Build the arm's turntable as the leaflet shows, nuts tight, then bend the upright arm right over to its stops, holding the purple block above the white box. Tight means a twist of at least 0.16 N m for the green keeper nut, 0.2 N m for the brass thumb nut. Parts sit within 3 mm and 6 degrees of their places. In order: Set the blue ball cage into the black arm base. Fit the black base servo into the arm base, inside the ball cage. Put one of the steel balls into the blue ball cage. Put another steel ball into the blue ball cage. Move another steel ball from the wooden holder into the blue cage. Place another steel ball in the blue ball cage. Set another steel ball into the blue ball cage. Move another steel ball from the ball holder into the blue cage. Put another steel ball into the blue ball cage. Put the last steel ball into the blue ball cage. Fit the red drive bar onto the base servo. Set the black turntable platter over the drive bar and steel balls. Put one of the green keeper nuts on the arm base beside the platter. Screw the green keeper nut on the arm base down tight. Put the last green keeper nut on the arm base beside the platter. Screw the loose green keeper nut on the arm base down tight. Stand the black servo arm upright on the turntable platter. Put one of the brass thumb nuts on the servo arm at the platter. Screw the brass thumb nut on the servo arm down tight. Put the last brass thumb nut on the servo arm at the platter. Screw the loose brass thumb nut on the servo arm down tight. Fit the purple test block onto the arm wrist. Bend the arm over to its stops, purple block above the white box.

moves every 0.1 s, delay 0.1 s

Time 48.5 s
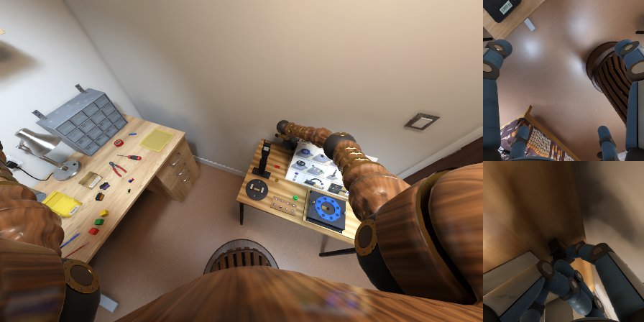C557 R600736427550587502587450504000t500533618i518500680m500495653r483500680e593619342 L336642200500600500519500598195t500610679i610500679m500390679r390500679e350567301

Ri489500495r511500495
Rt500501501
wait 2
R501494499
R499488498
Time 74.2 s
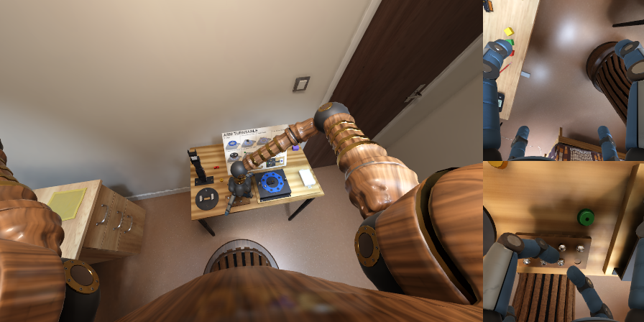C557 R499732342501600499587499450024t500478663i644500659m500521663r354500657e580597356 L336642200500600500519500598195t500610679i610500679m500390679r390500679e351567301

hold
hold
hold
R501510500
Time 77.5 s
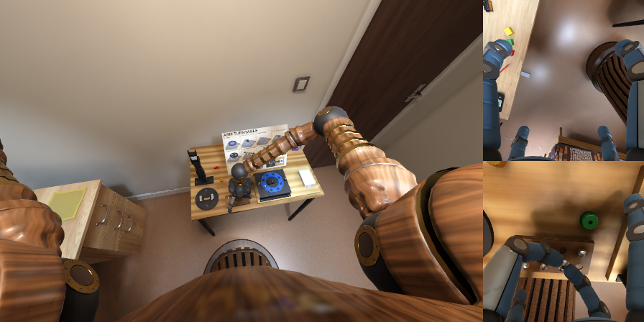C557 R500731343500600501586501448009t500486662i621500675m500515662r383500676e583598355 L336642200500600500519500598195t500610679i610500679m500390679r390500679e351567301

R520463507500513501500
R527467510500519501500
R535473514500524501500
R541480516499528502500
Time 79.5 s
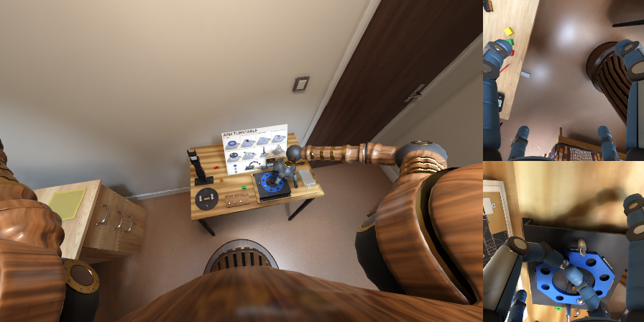C557 R561732369492600504451499413009t500486662i621500675m500515662r384500676e639604318 L335642200500600500519500598195t500610679i610500679m500390679r390500679e350567301

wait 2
Rt500503498m500496497
Rt500499500m500499500
Rm500501500
Rt500498500m500502500
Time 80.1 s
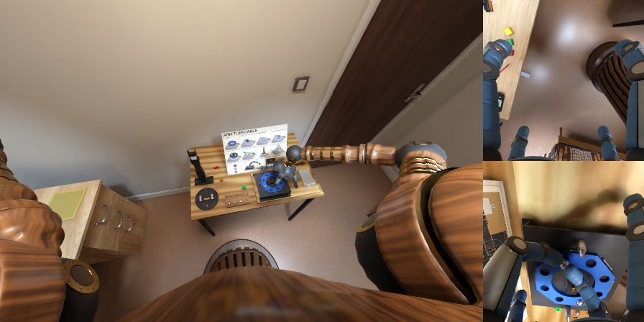C557 R561732369492600504451500413011t500485662i621500675m500516662r384500676e639604318 L335642200500600500519500598195t500610679i610500679m500390679r390500679e350567302

Rt500498499m500502499
Rt500495500i506500497m500505500r493500497
Rt500495500i514500491r482500490
Rt500496501i517500488r480500488
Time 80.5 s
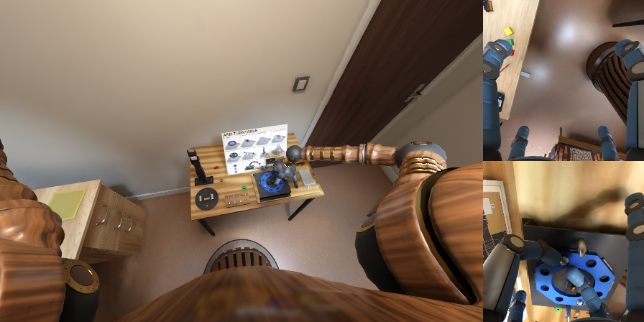C557 R561732369492600504451500413020t500480662i627500672m500520662r376500673e639604318 L335642200500600500519500598195t500610679i610500679m500390679r390500679e350567302

Ri512500491m500502501r481500487
Ri512500491r487500491
R500496499i508500493
R500490499i506500495r496500497
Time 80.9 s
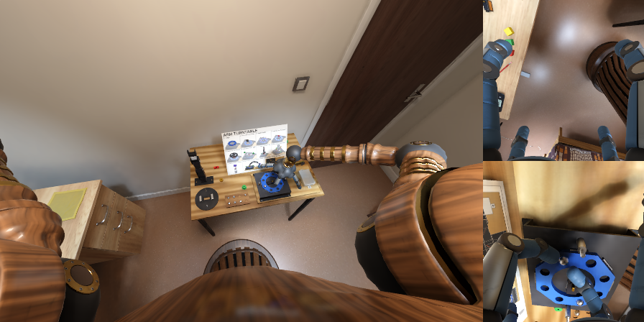C557 R561731369492600504451500413024t500478663i643500660m500521663r356500659e640603318 L335642200500600500519500598195t500610679i610500679m500390679r390500679e350567302

R500482499500501500500
R498476498r499500499
R489476494499504499500
R473480487499508499500
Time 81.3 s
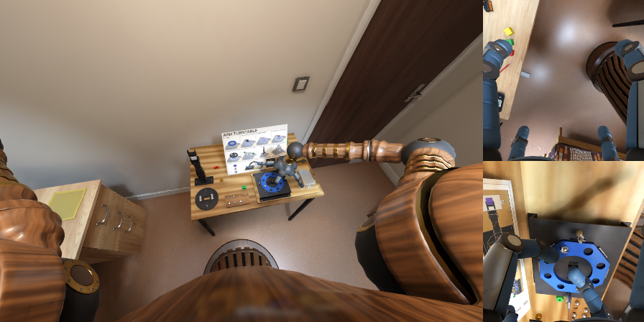C557 R560723369493600504450500414024t500478663i646500658m500521663r355500658e641600318 L335642200500600500519500598195t500610679i610500679m500390679r390500679e350567302

R459487480498511499500
R449492475498513498500r498500498
R444497473498515498500
R442500473498516498500
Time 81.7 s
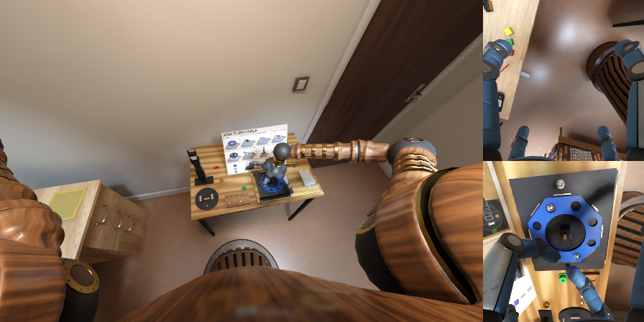C557 R541718360495600503435499424024t500478663i646500658m500522663r356500659e635604323 L335642200500600500519500598195t500610679i610500679m500390679r390500679e350567302

R444504473498515498500e459531517
R447509474498514498500r497500497
R453516477499513499500
R462525480499510499500
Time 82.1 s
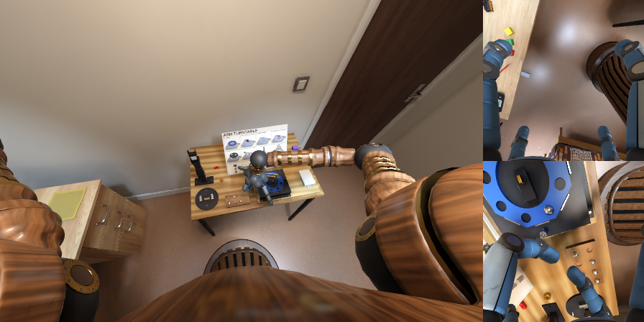C557 R515722347499600500418500443024t500478663i646500658m500522663r356500660e614622329 L336642200500600500519500598195t500610679i610500679m500390679r390500679e351567302

R475528487500507499500
R487527493
R496519497500501501500
hold
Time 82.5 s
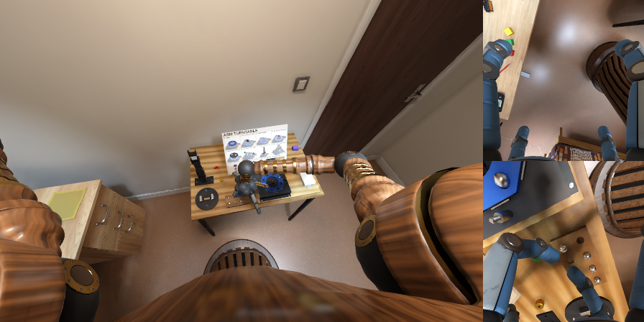C557 R507734344501600500414500449024t500478663i646500658m500522663r356500660e605631328 L336642200500600500519500598195t500610679i610500679m500390679r390500679e351567302

R501500499
hold
hold
R501511499501500500500
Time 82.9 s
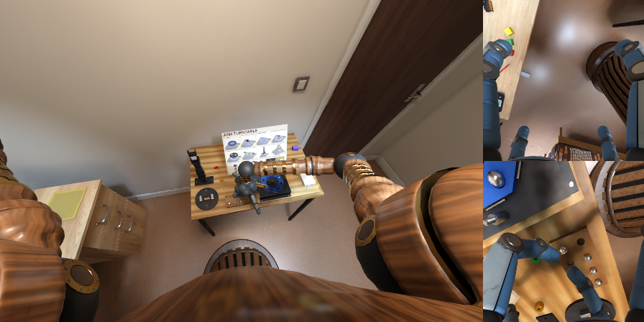C557 R507734344500600500414500449024t500478663i646500658m500522663r356500660e605631328 L336642200500600500519500598195t500610679i610500679m500390679r390500679e350567302

R501522499
R501524499
R501518500
R501510500
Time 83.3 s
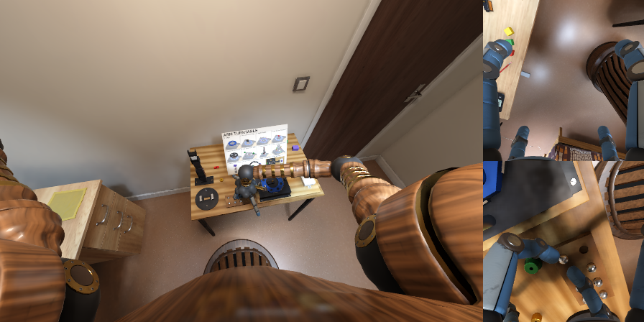C557 R507742344500600500414500449024t500478663i646500658m500522663r356500660e603634327 L336642200500600500519500598195t500610679i610500679m500390679r390500679e350567302

hold
hold
hold
Rt500502501m500498501r498500498
Rt500504501m500496501
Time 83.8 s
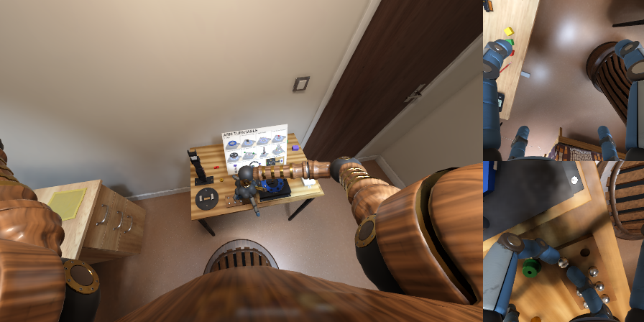C557 R507744344500600500414500449023t500479662i646500658m500521662r356500660e603635326 L336642201500600500519500598195t500610679i610500679m500390679r390500679e351567302

Rt500504501
R501501499t500505500m500495500
Rt500505500m500495500
Rt500502500
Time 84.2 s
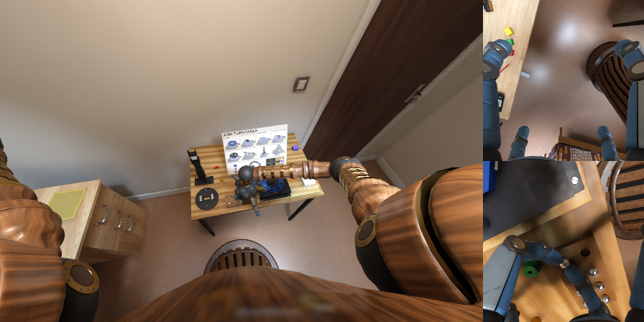C557 R507744344500600500414500449011t500485663i646500658m500516662r358500661e603635326 L336642201500600500519500598195t500610679i610500679m500390679r390500679e351567302

Rt500501499m500499499
Rt500503497i497500503m500495496r499500499
Rt500505496i493500506m500492494r504500503
Rt500505496i493500506m500492494r507500506
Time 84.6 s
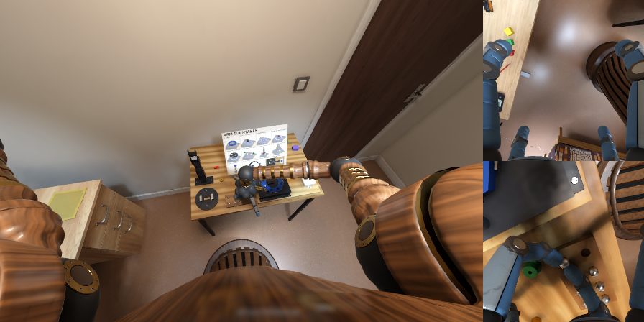C557 R507744344500600500414500449010t500485662i644500659m500515662r359500662e603635326 L336642201500600500519500598195t500610679i610500679m500390679r390500679e351567302

Rt500505497i492500506m500492495r507500506
Ri492500506r505500504
Ri492500506r505500503
Ri492500505r503500502
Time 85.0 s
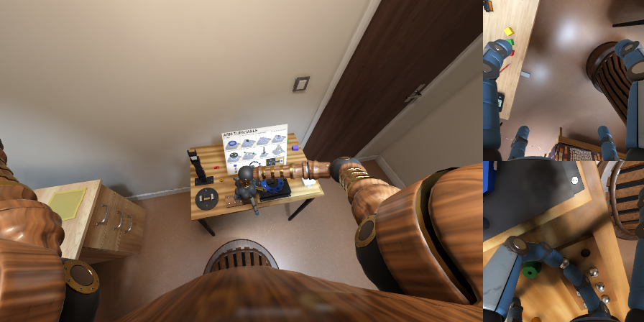C557 R507744344500600500414500449009t500486662i634500667m500515661r368500669e603635326 L336642200500600500519500598195t500610679i610500679m500390679r390500679e351567302

Rt500505497i492500505r503500502
R501499499r505500503
R501494499i494500504r503500502
R501487499
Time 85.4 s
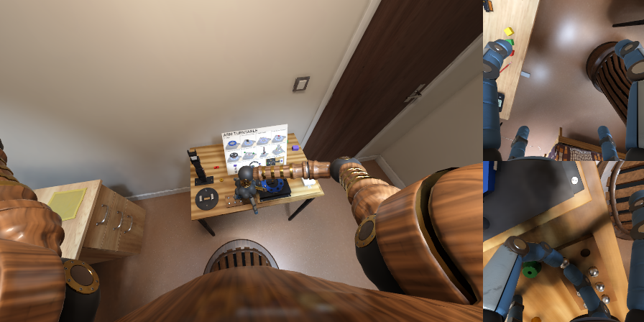C557 R507744344500600500414500449009t500486662i626500672m500515662r373500672e603635326 L336642200500600500519500598195t500610679i610500679m500390679r390500679e351567302

R503478500i497500502r502500501
R507471500500499501500i500500499r501500500
R516468501501496502500
R528468502502493502500i500500499r502500501
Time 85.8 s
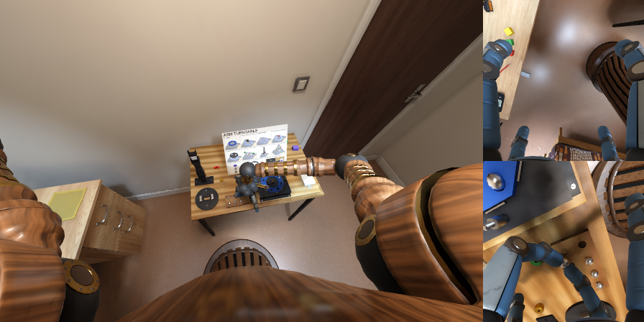C557 R509733344499600501415500448009t500486662i622500675m500515662r375500673e606631327 L336642200500600500519500598195t500610679i610500679m500390679r390500679e351567302

R541473502503490503500i495500502r505500502
R551480503504488504500
R556486504505487505500i494500503r504500502
R556491504505487505500r505500502
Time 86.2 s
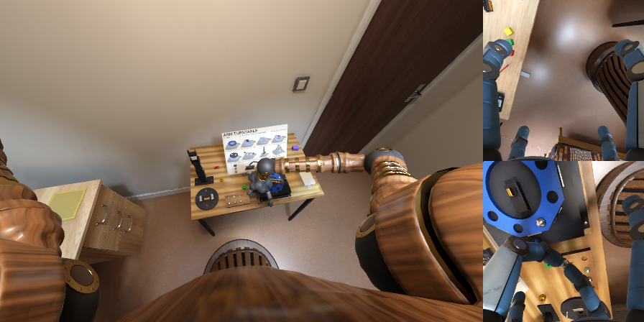C557 R530722346492599508426499433009t500486662i618500676m500515662r380500675e631614321 L336642200500600500519500598195t500610679i610500679m500390679r390500679e350567302

R548499503504488504500
R537507503503491502500
R522516502502495501500
R510522501
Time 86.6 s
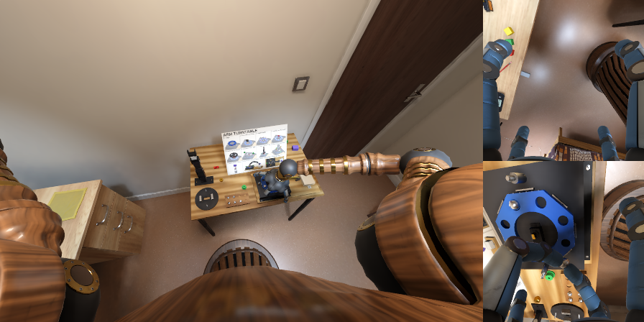C557 R546725348487598511436500423009t500486662i615500677m500515662r384500677e643606313 L335642201500600500519500598195t500610679i610500679m500390679r390500679e350567302

R502520499
R501515499
hold
R500502498
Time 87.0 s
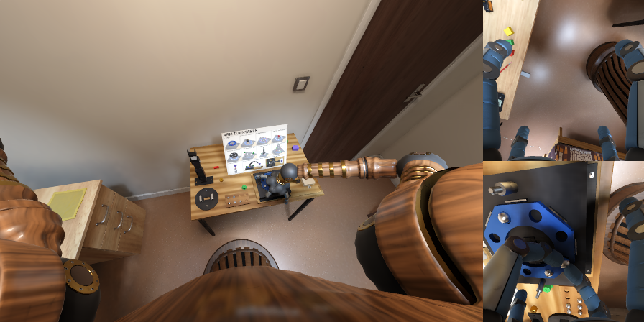C557 R547732348487598511436500423009t500486662i615500677m500515662r384500677e642609312 L335642201500600500519500598195t500610679i610500679m500390679r390500679e350567302

hold
hold
R501499500t500504497m500494496
Rt500501499m500498499
Rt500499500m500501500
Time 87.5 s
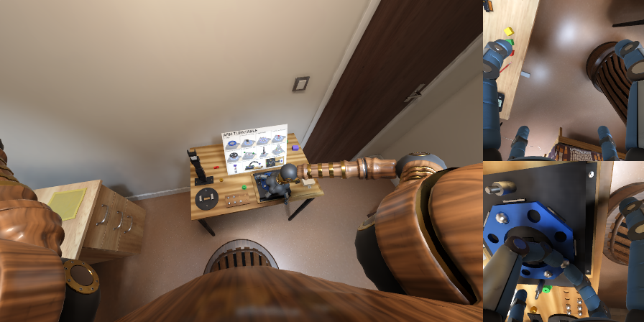C557 R547732348487598511436500423009t500486662i615500677m500515662r384500677e641610312 L335642201500600500519500598195t500610679i610500679m500390679r390500679e350567302

Rt500499500m500501500
Rt500498500m500502500
Rt500497500m500502500
Rt500495500i514500493m500505500r486500493
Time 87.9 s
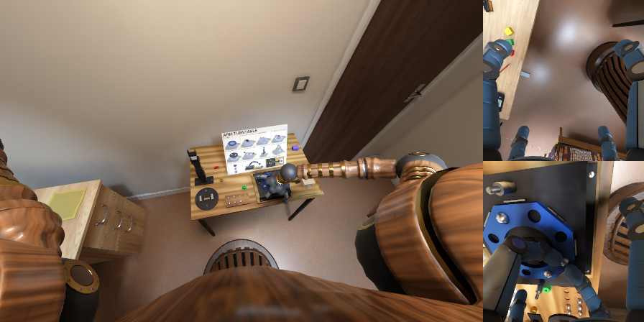C557 R546732348487598511436500423014t500483662i615500677m500517662r384500677e641609312 L335642201500600500519500598195t500610679i610500679m500390679r390500679e350567302

Rt500496500i517500491r483500491
Ri517500490r483500490
Ri515500490m500502501r484500489
R501499499t500499501i513500490r487500490
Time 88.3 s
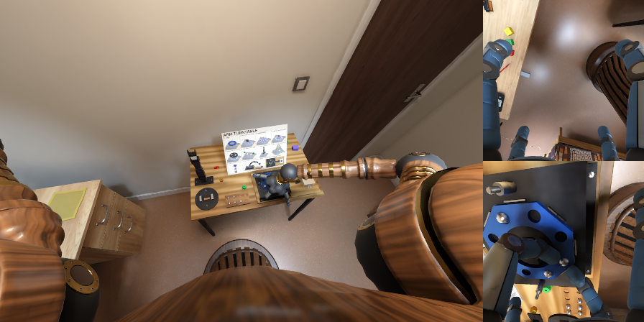C557 R546732348487598511436500423022t500479662i635500666m500521662r364500666e641609312 L335642201500600500519500598195t500610679i610500679m500390679r390500679e350567302

R501494499i510500492r491500492
R500487499i506500495
R499480499i503500497r495500496
R497477498r495500496
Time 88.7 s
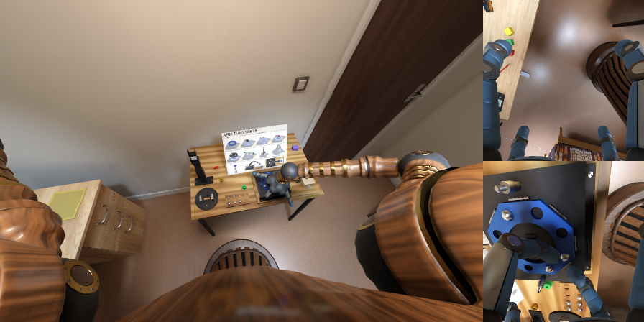C557 R546727348487598511436500423023t500478663i645500658m500521663r359500662e643607313 L335642201500600500519500598195t500610679i610500679m500390679r390500679e350567302

R486483495499500499500i501500499
R472492490497500498500i504500496r497500497
R457503487497500496500
R449510485497499495500i504500497
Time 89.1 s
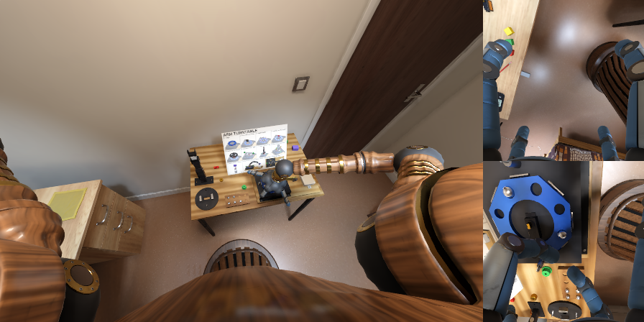C557 R537722345489599509436500423024t500478663i644500660m500521663r355500658e639607317 L335642201500600500519500598195t500610679i610500679m500390679r390500679e350567302

R445515483496499495500
R446517482496500496500i502500498
R449517482497500496500
R455515484498500496500
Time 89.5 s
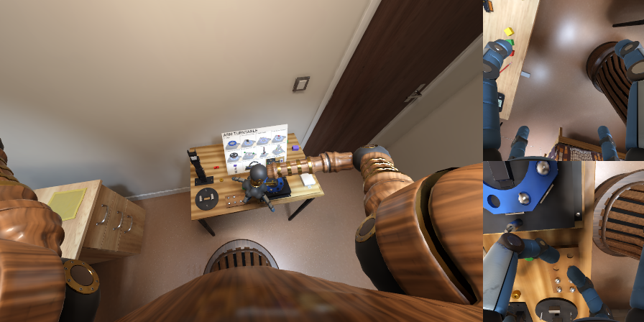C557 R514729338496600503436500423024t500478663i646500657m500521663r354500658e618620328 L336642200500600500519500598195t500610679i610500679m500390679r390500679e351567302

R465511488498500497500
R477507492
R489503496500499500500
hold
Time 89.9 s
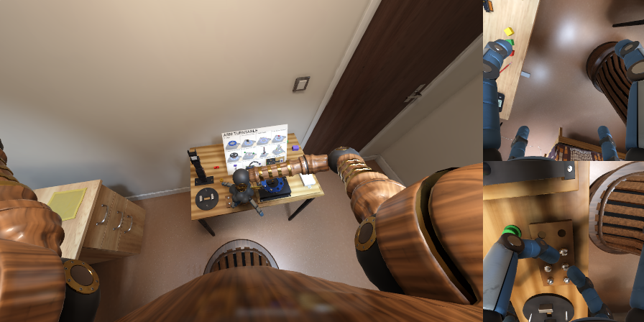C557 R501734333500600500437500423024t500478663i646500657m500521663r354500658e600629333 L336642200500600500519500598195t500610679i610500679m500390679r390500679e351567302

hold
hold
hold
hold
R501500500
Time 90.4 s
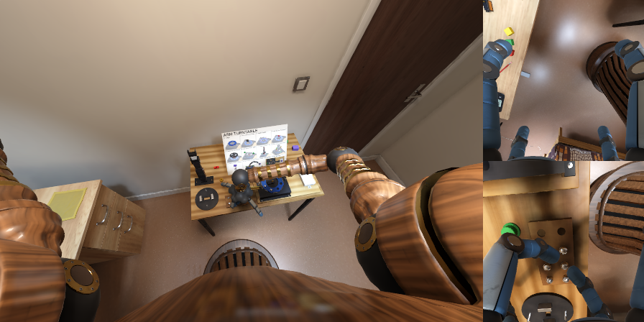C557 R500734333500600500437500422024t500478663i646500657m500521663r354500658e599629333 L336642200500600500519500598195t500610679i610500679m500390679r390500679e351567302

hold
R501499500
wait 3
R501511499
R501522499
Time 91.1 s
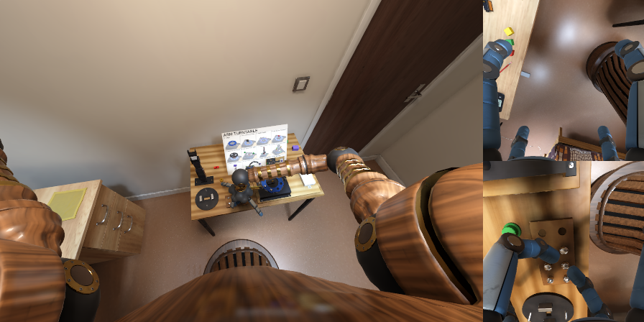C557 R500734334500600500437500422024t500478663i646500657m500521663r354500658e598630333 L336642200500600500519500598195t500610679i610500679m500390679r390500679e351567302

R500524499
R501519499
R501510499
hold
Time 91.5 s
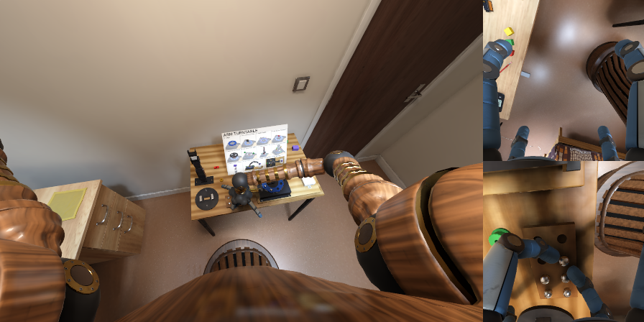C557 R500744334500600500437500422023t500479662i646500657m500521662r354500658e596633331 L336642200500600500519500598195t500610679i610500679m500390679r390500679e351567302

hold
Rt500504500m500496500
hold
Rt500505500m500496500
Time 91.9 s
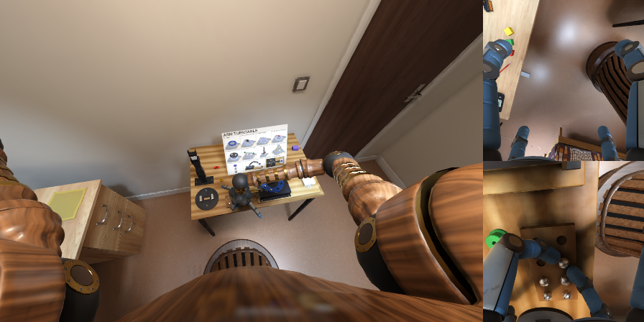C557 R500744334500600500437500422019t500481662i646500657m500520662r354500658e596633331 L336642201500600500519500598195t500610679i610500679m500390679r390500679e351567302

Rt500504501m500496501
Rt500504501m500496501
Rt500499500m499500500
Rt500501498i498500502m500497497r502500502
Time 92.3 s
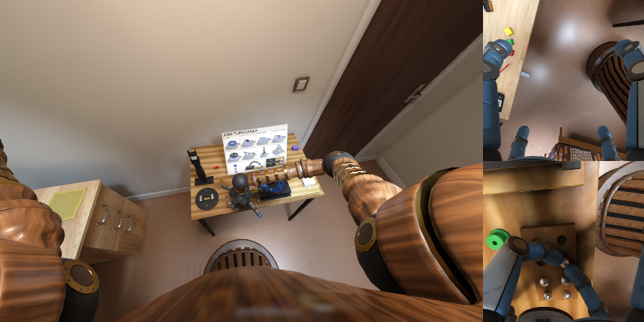C557 R500743334500600500437500422011t500485663i646500657m500516663r354500658e596633331 L336642201500600500519500598195t500610679i610500679m500390679r390500679e351567302

Rt500504496i493500506m500493494r507500506
Rt500506496i493500506m500491494r508500506
R501500499i492500506m500492495r508500506
Ri492500506r508500506
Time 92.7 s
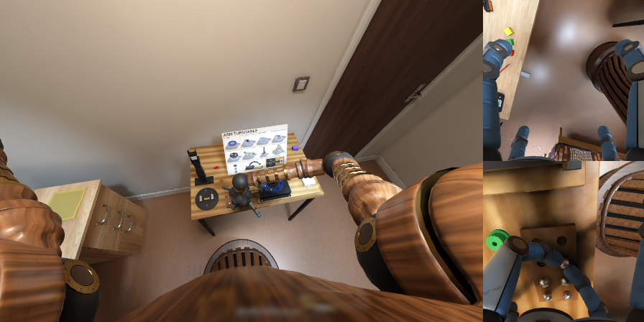C557 R500744334500600500437500422009t500486661i639500663m500515661r362500664e596633331 L336642200500600500519500598195t500610679i610500679m500390679r390500679e351567302

Ri492500506r508500505
Ri492500505r508500505
Ri492500505r508500505
Ri492500505r508500505
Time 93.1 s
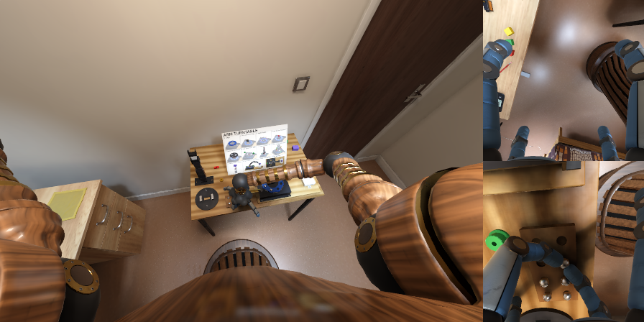C557 R500744334500600500437500422009t500486661i629500670m500515661r372500670e596633331 L336642200500600500519500598195t500610679i610500679m500390679r390500679e351567302

R501496499i492500505r508500505
R501491499i492500504r509500504
R503485501500501500500
R507480502500502500500t500505497r505500502
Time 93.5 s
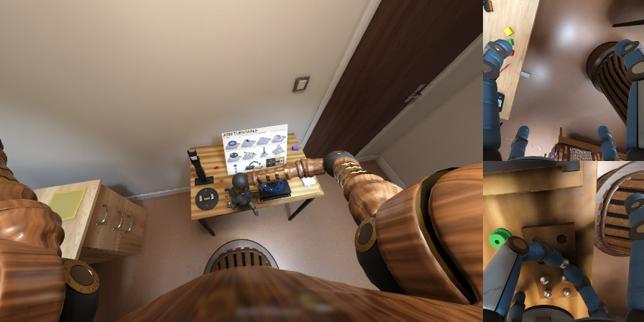C557 R501740334500600500437500423009t500486661i619500676m500515661r382500676e598632332 L336642200500600500519500598195t500610679i610500679m500390679r390500679e351567302

R517478505500505501500i496500502
R530478510501510501500
R542480515501513500500
R549483517501515500500
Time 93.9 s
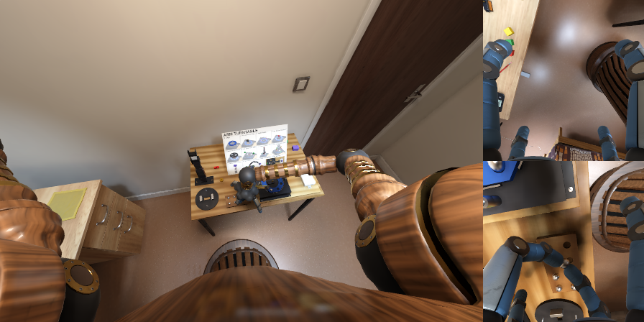C557 R512731338499600502427501432009t500486662i616500677m500515661r384500677e611626329 L336642200500600500519500598195t500610679i610500679m500390679r390500679e351567302

R552485519502516501500
R552487520502516501500
R553488520501516501500
R553489520501517501500
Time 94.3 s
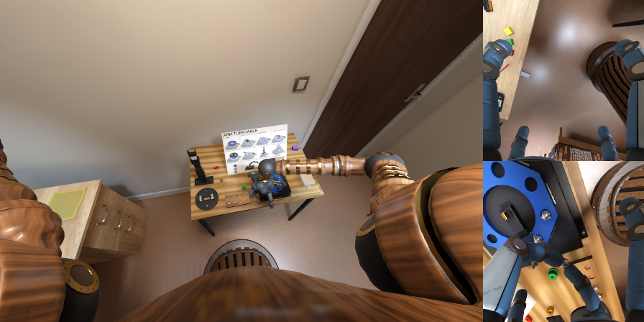C557 R532726346498600504414501449009t500486662i615500677m500515661r384500677e626621321 L336642200500600500519500598195t500610679i610500679m500390679r390500679e350567302

R553491519502517501500
R553493519502516501500
R547497517502514501500
R538503514501512500500
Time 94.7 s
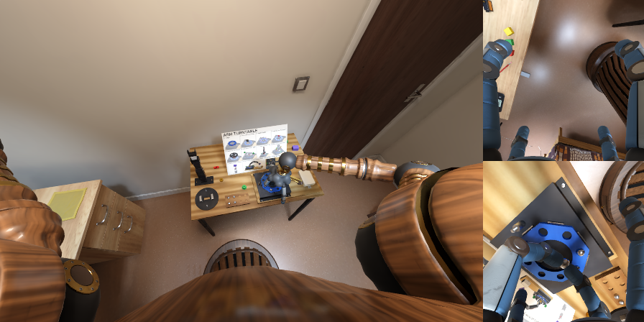C557 R557722356498600508403500474009t500486662i615500677m500515661r384500677e644614305 L335642201500600500519500598195t500610679i610500679m500390679r390500679e350567302

R526511509501508500500
R512518505501504500500
R503520501
R501516499
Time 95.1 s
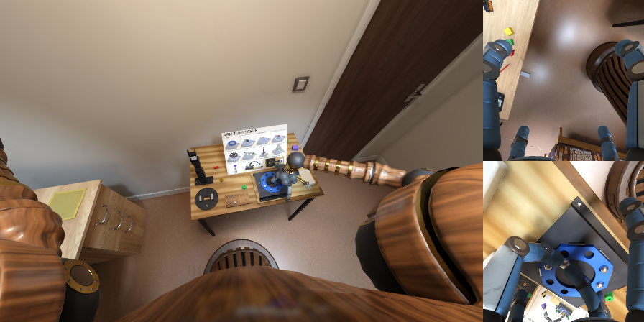C557 R563729359498600508402500482009t500486662i615500677m500515661r384500677e645616301 L335642201500600500519500598195t500610679i610500679m500390679r390500679e350567302

R501510498
hold
R500500499
hold
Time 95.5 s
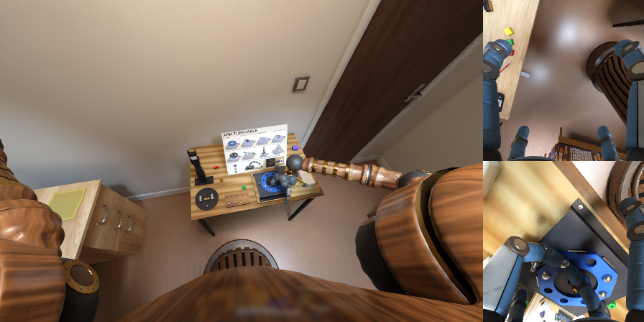C557 R564732359498600509402500482009t500486662i615500677m500515661r384500677e644618301 L335642201500600500519500598195t500610679i610500679m500390679r390500679e350567302

hold
Rt500503498m500496498
Rt500499500m500499500
Rm500501500
Rt500498499m500502499
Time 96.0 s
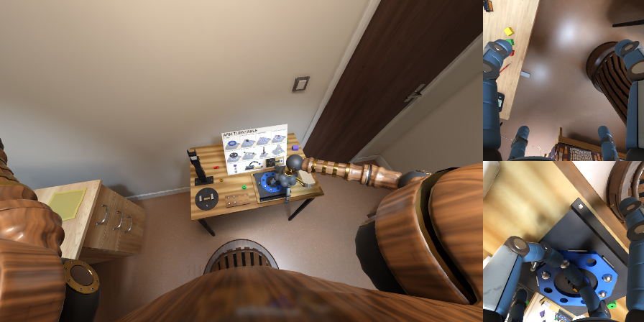C557 R563732359498600509402500482010t500485662i615500677m500515662r384500677e644618301 L335642201500600500519500598195t500610679i610500679m500390679r390500679e350567302

Rt500498499m500502499
Rt500497500m500503500
Rt500495501i514500493m500504501r487500493
Ri522500487m500504501r479500489
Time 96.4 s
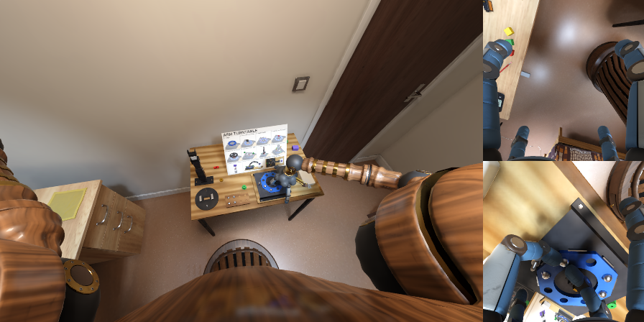C557 R563732359498600509402500482017t500482662i616500677m500518662r384500677e644618301 L335642201500600500519500598195t500610679i610500679m500390679r390500679e350567302

Ri521500487
Ri516500488r484500489
R501497499i510500492
R501491499i507500494
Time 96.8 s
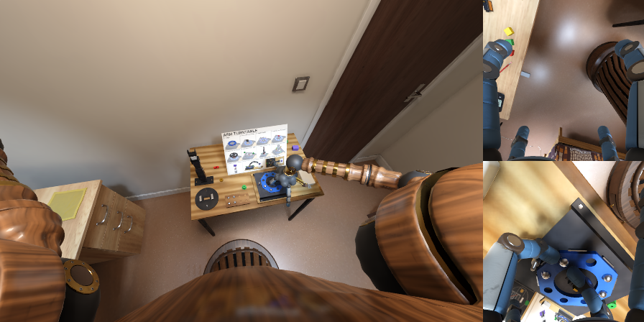C557 R563732359498600509402500482023t500479662i640500662m500521662r360500663e644618301 L335642201500600500519500598195t500610679i610500679m500390679r390500679e350567302

R500483499r495500496
R498478499
R490479497499503501500
R476484494499507501500r497500497
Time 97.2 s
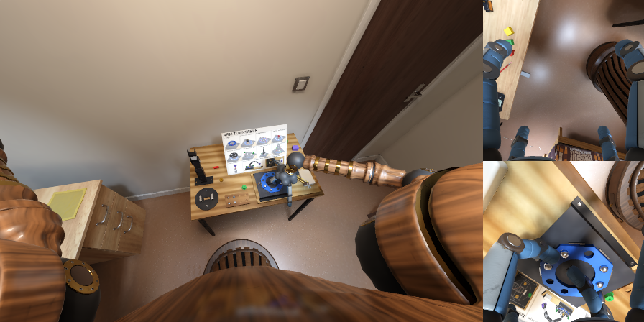C557 R563724359498600509401500483023t500479662i645500658m500521662r356500660e646615301 L335642201500600500519500598195t500610679i610500679m500390679r390500679e350567302

R461491490498510500500
R450498487498513500500
R443502486498515501500
R441504485498516501500
